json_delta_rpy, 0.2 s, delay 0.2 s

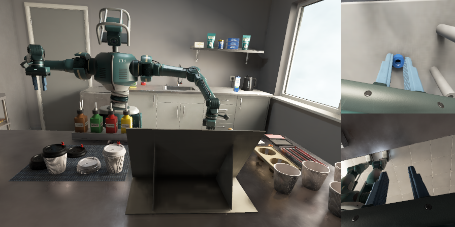R 278 -379 262, 0 0 -100, 1 -100 0, 36. L 404 600 25, 0 0 -100, 97 -25 0, 20. Base. Camera 1457 290 467, -96 7 -27, 6 100 5

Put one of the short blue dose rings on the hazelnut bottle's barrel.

{"left": {"position": {"x": 0.0, "y": -0.2, "z": 18.7}, "grip": 0.00}}
